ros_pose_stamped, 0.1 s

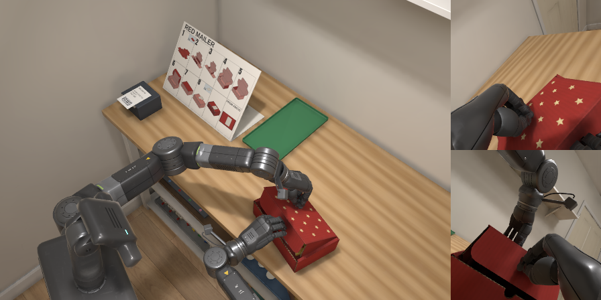R 572 4 922, 84 6 -54, 54 3 84, 0, tips 14 53 121, 22 47 124, 4 50 124, -12 51 122, -28 53 109. L 663 27 928, -3 -14 -99, -96 26 -1, 0, tips 14 -48 122, 21 -54 127, 4 -50 125, -13 -47 122, -28 -49 109. Base. Camera 148 -468 2045, 30 55 -78, 88 -48 -1
right_pose: {position: {x: 0.5719, y: 0.0045, z: 0.9217}, orientation: {x: 0.600, y: 0.641, z: 0.352, w: 0.323}}
right_gripper: {position: 0.0000}
right_thumb: {thumb_x: 0.0141, thumb_y: 0.0531, thumb_z: 0.1207}
right_index: {index_x: 0.0225, index_y: 0.0469, index_z: 0.1241}
right_middle: {middle_x: 0.0038, middle_y: 0.0505, middle_z: 0.1239}
right_ring: {ring_x: -0.0124, ring_y: 0.0512, ring_z: 0.1218}
right_little: {little_x: -0.0278, little_y: 0.0525, little_z: 0.1094}
left_pose: {position: {x: 0.6627, y: 0.0266, z: 0.9282}, orientation: {x: 0.605, y: -0.793, z: 0.044, w: 0.054}}
left_gripper: {position: 0.0000}
left_thumb: {thumb_x: 0.0141, thumb_y: -0.0482, thumb_z: 0.1221}
left_index: {index_x: 0.0215, index_y: -0.0539, index_z: 0.1266}
left_middle: {middle_x: 0.0037, middle_y: -0.0503, middle_z: 0.1253}
left_ring: {ring_x: -0.0127, ring_y: -0.0469, ring_z: 0.1218}
left_little: {little_x: -0.0280, little_y: -0.0491, little_z: 0.1093}
base: {forward: 0.0000, left: 0.0000, turn_left: 0.000}

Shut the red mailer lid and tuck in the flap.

right_pose: {position: {x: 0.5743, y: 0.0049, z: 0.9185}, orientation: {x: 0.601, y: 0.642, z: 0.352, w: 0.322}}
right_gripper: {position: 0.0003}
right_thumb: {thumb_x: 0.0188, thumb_y: 0.0745, thumb_z: 0.1077}
right_index: {index_x: 0.0192, index_y: 0.0334, index_z: 0.1169}
right_middle: {middle_x: 0.0044, middle_y: 0.0435, middle_z: 0.1206}
right_ring: {ring_x: -0.0124, ring_y: 0.0518, ring_z: 0.1219}
right_little: {little_x: -0.0277, little_y: 0.0525, little_z: 0.1094}
left_pose: {position: {x: 0.6607, y: 0.0266, z: 0.9251}, orientation: {x: 0.604, y: -0.794, z: 0.042, w: 0.055}}
left_thumb: {thumb_x: 0.0158, thumb_y: -0.0486, thumb_z: 0.1219}
left_index: {index_x: 0.0205, index_y: -0.0468, index_z: 0.1236}
left_middle: {middle_x: 0.0040, middle_y: -0.0482, middle_z: 0.1240}
left_ring: {ring_x: -0.0127, ring_y: -0.0509, ring_z: 0.1218}
left_little: {little_x: -0.0280, little_y: -0.0531, little_z: 0.1093}
base: {forward: -0.0002, left: -0.0001, turn_left: 0.000}
